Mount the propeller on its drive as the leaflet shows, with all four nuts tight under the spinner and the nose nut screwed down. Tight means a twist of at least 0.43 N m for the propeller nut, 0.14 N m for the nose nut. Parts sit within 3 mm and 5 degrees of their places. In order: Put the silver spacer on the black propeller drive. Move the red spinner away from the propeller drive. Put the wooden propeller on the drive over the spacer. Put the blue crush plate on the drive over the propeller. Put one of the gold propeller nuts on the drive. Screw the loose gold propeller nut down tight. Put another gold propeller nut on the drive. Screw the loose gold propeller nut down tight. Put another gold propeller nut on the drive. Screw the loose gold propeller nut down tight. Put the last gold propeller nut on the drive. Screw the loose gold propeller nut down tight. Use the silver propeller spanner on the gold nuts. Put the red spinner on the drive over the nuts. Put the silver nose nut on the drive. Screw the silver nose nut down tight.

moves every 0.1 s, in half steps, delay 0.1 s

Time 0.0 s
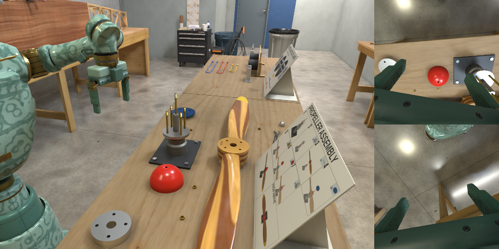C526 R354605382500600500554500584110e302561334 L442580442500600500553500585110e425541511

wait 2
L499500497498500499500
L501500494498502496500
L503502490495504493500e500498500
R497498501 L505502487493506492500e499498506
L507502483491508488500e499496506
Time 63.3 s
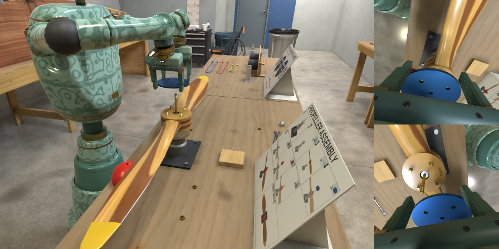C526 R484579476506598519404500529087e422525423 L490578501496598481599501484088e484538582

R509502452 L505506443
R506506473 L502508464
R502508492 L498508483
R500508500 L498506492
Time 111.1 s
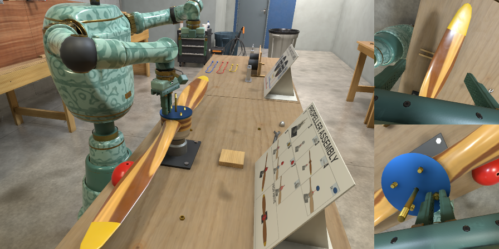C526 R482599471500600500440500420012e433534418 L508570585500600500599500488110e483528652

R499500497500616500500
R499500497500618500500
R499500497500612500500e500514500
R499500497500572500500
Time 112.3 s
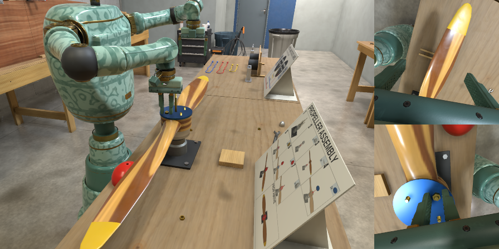C526 R482599471500600500401500513021e433540417 L508570585500600500599500488110e484528652

R500492500
R500482500
R500464500
R499444502
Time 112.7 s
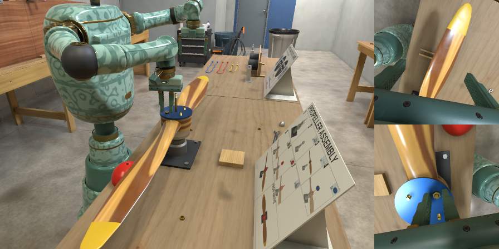C526 R482596471500600500401500513021e433539417 L508570585500600500599500488110e484528652

R499422502
R500404500
R500400500
R497408501
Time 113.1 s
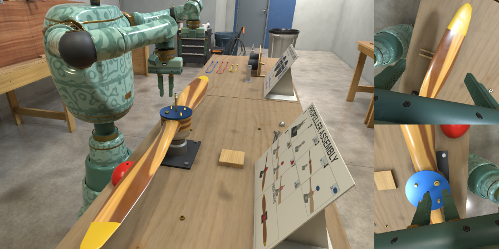C526 R482579471500600500401500513021e433532418 L508570585500600500599500488110e484528652

R496430502
R497452501
R500476500
hold
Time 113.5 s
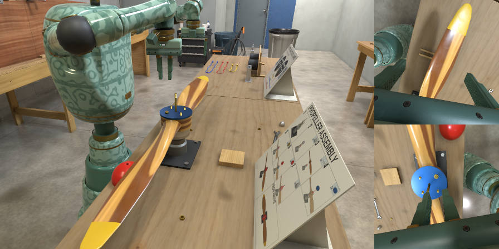C526 R482566471500600500401500513021e433523419 L508570585500600500599500488110e484528652

hold
hold
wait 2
B504500500
B510499500
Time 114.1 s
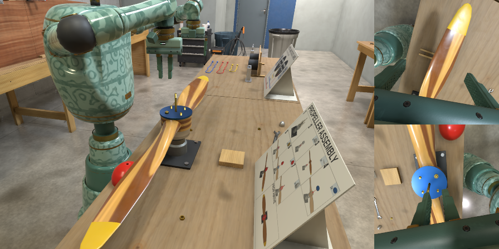C526 R482566471500600500401500513021e433523419 L508570585500600500599500488110e484528652

B516499500
R504502498 B520499500
B521499500
B519498500
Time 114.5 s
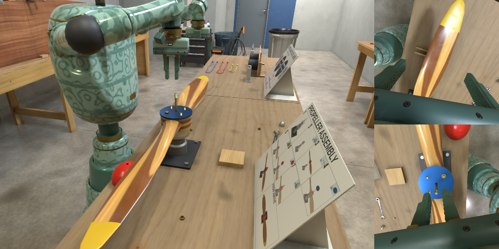C526 R490566468500600500401500513021e441523416 L516570583500600500599500488110e491528650

B515499500
B509500500
hold
hold
